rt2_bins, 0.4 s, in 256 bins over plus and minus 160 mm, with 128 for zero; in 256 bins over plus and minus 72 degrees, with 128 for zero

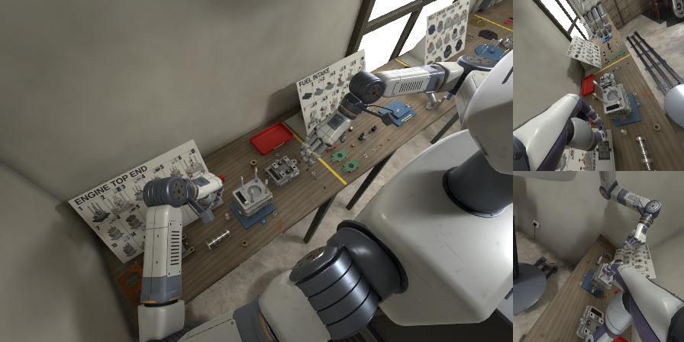R 357 -117 301, 0 0 -100, -2 100 0, 96, tips 14 -28 114, 21 121 115, 4 122 115, -13 123 112, -28 118 91. L 435 256 261, 0 0 -100, -32 95 0, 0, tips 15 -36 124, 16 -58 126, 7 -44 68, -10 -41 60, -21 -41 54. Base. Camera 88 344 950, 44 -31 -84, -58 -82 0

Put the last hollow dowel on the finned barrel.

0 128 128 128 128 128 128 0 128 128 128 128 128 128 128 128 128 128 128 128 128 128 128 119 69 129 129 128 108 255 128 128 128 128 128 128 128 128 128 128 128 128 128 128 128 128 128 128
